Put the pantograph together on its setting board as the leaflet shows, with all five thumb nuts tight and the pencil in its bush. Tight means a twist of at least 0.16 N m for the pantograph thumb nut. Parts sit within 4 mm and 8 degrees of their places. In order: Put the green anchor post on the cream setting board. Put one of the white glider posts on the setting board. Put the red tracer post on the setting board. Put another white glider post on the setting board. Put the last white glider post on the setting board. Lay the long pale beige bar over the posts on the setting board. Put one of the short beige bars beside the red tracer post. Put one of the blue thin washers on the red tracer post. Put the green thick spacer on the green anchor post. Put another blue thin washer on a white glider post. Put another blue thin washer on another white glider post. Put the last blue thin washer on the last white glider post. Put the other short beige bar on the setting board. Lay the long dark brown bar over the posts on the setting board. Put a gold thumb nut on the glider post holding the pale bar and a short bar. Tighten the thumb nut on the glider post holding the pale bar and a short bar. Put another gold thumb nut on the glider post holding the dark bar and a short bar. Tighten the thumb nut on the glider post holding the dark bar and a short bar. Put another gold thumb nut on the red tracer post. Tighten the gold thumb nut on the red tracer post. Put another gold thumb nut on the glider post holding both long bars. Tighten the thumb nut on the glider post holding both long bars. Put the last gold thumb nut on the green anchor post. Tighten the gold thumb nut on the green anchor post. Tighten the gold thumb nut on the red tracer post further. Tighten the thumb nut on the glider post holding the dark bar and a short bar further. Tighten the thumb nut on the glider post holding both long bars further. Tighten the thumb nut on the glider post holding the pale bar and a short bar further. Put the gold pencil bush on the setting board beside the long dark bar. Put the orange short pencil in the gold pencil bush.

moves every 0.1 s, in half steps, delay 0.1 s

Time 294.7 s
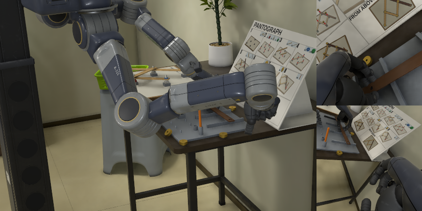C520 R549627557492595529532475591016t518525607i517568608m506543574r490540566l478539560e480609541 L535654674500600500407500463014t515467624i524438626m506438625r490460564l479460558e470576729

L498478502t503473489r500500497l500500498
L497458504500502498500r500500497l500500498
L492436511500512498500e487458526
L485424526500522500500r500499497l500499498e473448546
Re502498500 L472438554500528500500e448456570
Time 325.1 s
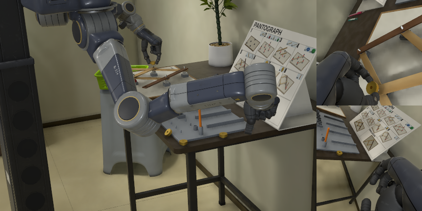C520 R549627557492595529532475591016t518525607i517568608m506543574r490540566l478539560e480609541 L483641789500600499406500534009t515470624i516435625m506455563r490457555l478458550e394579765

L498506500
L498504500
L498504500
L498504500
L498504500
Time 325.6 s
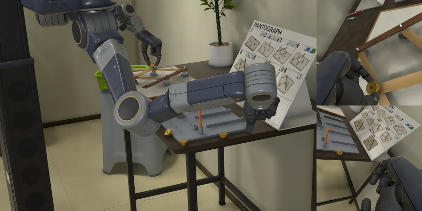C520 R549627557492595529532475591016t518525607i517568608m506543574r490540566l478539560e480609541 L483643789500600499406500534009t515470624i516435625m506455563r490457555l478458550e394580764

L498504500
L498504500
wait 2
Lt501492498i501508498m500500501
Lt500501500i500499500m500500502r500501501l500500501
Lt500505500i500495500m500500503r500501502l500501502
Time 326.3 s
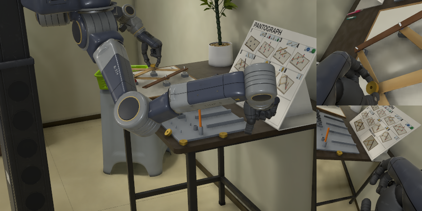C520 R549627557492595529532475591016t518525607i517568608m506543574r490540566l478539560e480609541 L483644789500600499406500534009t515470624i516435625m506455563r490457555l478458550e394581764

Lr500501503
Lt501503500i499497500m500500502l501501502
Lm500500502r500500502l501500502
Lt502500500r500500502
Lt501497500i500503500m500500502
Lt501492499i501508499l500500501
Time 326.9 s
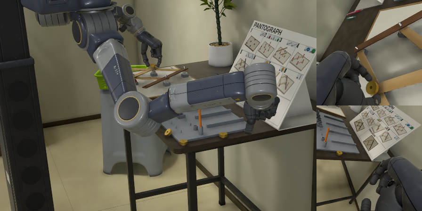C520 R549627557492595529532475591016t518525607i517568608m506543574r490540566l478539560e480609541 L483644789500600499406500534017t516474624i515430625m506455567r490459559l478459554e394581764

Lt500488498i501513498r500500501
Lt498488498i502513498m500500501
Lt497490498
Lt497490497i503511497
Lt497489497i504511496m500500501
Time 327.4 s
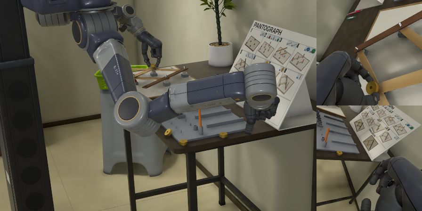C520 R549627557492595529532475591016t518525607i517568608m506543574r490540566l478539560e480609541 L483644789500600499406500534009t516470624i516435626m506456568r490459561l478459555e394581764

Lt496488497i504512496r500500501
Lt496487498i505512497l501500501
Lt497486498i504513497
Lt498485498i503513497
Li501513497
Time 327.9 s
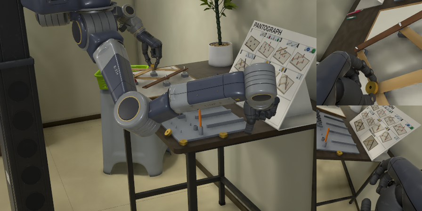C520 R549627557492595529532475591016t518525607i517568608m506543574r490540566l478539560e480609541 L483644789500600499406500534006t508468624i524437625m506456569r490459562l478459555e394581764

Lt496496500i503503500
Lt496499500i503500500
Lt495501500i504498500
Lt498503500i501496500
Lt504506500i496493500
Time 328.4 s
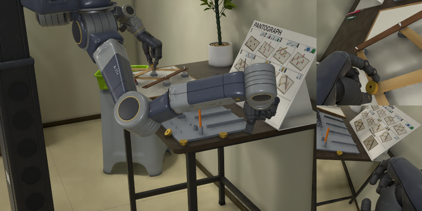C520 R549627557492595529532475591016t518525607i517568608m506543574r490540566l478539560e480609541 L483644789500600499406500534002t500465625i530440626m506456569r490459562l478459556e394581764

Lt512508500i489492500
Lt516507500i485494500
Lt513503499i488498499
Lt507497499i494505499
Lt503490498i500511498
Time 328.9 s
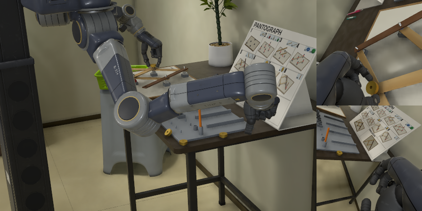C520 R549627557492595529532475591016t518525607i517568608m506543574r490540566l478539560e480609541 L483644789500600499406500534014t516473624i515431625m506456569r490459562l478459556e394581764

Lt501487498i502513498
Lt498489498
Lt497490497
Lt496490497i503512497
Lt496489497i504512497
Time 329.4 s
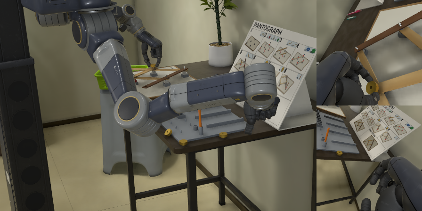C520 R549627557492595529532475591016t518525607i517568608m506543574r490540566l478539560e480609541 L483644789500600499406500534009t515469624i516434626m506456569r490459562l478459556e394581764

Lt496488498i505513497
Lt496487498i505513497
Lt497486498i504513497
Lt499485498i502513497
Li500513497
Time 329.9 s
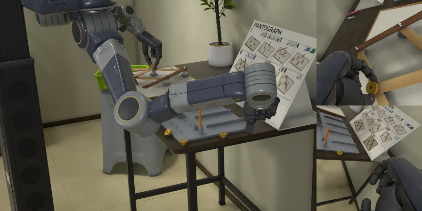C520 R549627557492595529532475591016t518525607i517568608m506543574r490540566l478539560e480609541 L483644789500600499406500534005t505467624i525438626m506456569r490459562l478459556e394581764

Lt497498500i503502500
Lt496501500i505499500
Lt497502500i504497500
Lt501505499i499494499
Lt509508500i491492500
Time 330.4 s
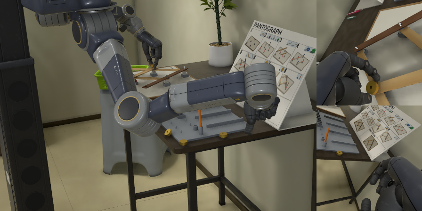C520 R549627557492595529532475591016t518525607i517568608m506543574r490540566l478539560e480609541 L483644790500600499406500534003t500466624i531439626m506456569r490459562l478459556e394581764

Lt515508500i486493500
Lt515506500i486495500
Lt509499499i492502499
Lt504492498i497508498
Lt501487498i501513498
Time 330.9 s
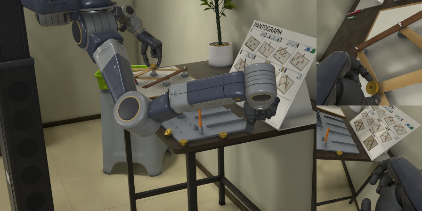C520 R549627557492595529532475591016t518525607i517568608m506543574r490540566l478539560e480609541 L483644789500600499406500534014t516473624i515432625m506456569r490459562l478459556e394581764

Lt498489498i501512498
Li502511498
Lt497490497i503511497
Lt496489497i504512497
Lt496488498i505512497
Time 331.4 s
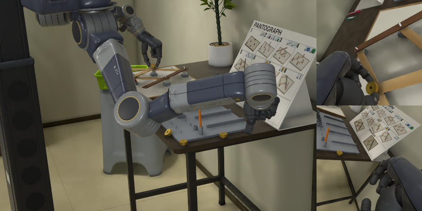C520 R549627557492595529532475591016t518525607i517568608m506543574r490540566l478539560e480609541 L483644789500600499406500534009t515470624i516435625m506456569r490459562l478459556e394581764

Lt496487498i505513497
Lt497486498i505513497
Lt498485498i503513497
Li501513497
Lt496497500i502503500
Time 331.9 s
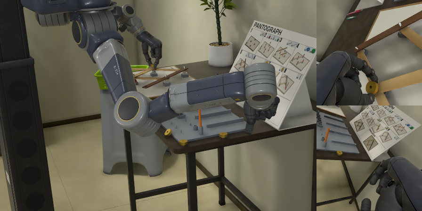C520 R549627557492595529532475591016t518525607i517568608m506543574r490540566l478539560e480609541 L483644789500600499406500534003t505466625i527439626m506456569r490459562l478459556e394581764

Lt495500500i503500500
Lt495502500i504498500
Lt499503499i501496499
Lt506507499i495493499
Lt513508500i487492500
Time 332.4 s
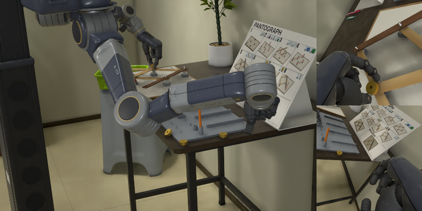C520 R549627557492595529532475591016t518525607i517568608m506543574r490540566l478539560e480609541 L483644790500600499406500534005t499467624i531438625m506456569r490459562l478459556e394581764

Lt516507500i485494500
Lt512502500i489499500
Lt506495499i496506499
Lt502489498i500511498
Lt501487498i502513498
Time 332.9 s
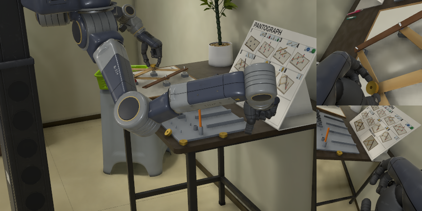C520 R549627557492595529532475591016t518525607i517568608m506543574r490540566l478539560e480609541 L483644789500600499406500534011t517471624i515434625m506456569r490459562l478459556e394581764

Lt498489498
Lt497490498i503511498
Lt496489497i503511497
Lt496488497i505512497
Lt496487497i505513496
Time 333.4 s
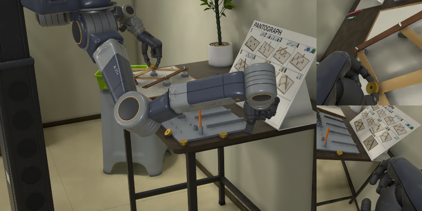C520 R549627557492595529532475591016t518525607i517568608m506543574r490540566l478539560e480609541 L483644789500600499406500534009t513469624i517435626m506456569r490459562l478459556e394581764

Lt496486498i504513497
Lt498486498i503513497
Lt499486498i501513497
Lt502486498i500513497
Lt496499500i503501500
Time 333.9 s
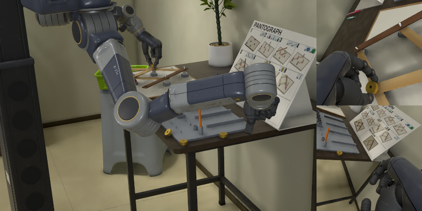C520 R549627557492595529532475591016t518525607i517568608m506543574r490540566l478539560e480609541 L483644789500600499406500534003t504465624i527439626m506456569r490459562l478459556e394581764

Lt496502500i505498500
Lt497503500i503496500
Lt503506500i498494500
Lt510508500i490492500
Lt516508500i485493500
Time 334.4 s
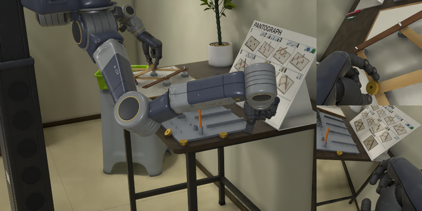C520 R549627557492595529532475591016t518525607i517568608m506543574r490540566l478539560e480609541 L483644790500600499406500534007t501468625i530436626m506456569r490459562l478459556e394581764

Lt514504499i487497499
Lt508498499i493503499
Lt503491498i498510498
Lt501487498i501513498
Lt498489498i502512498
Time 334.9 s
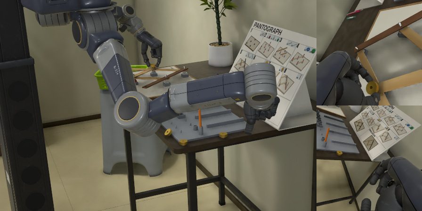C520 R549627557492595529532475591016t518525607i517568608m506543574r490540566l478539560e480609541 L483644789500600499406500534010t517470624i515434625m506456569r490459562l478459556e394581764

hold
Lt496490497i503511497
Lt496489498i504512497
Lt496488498i505512497
Lt496487498i505513497
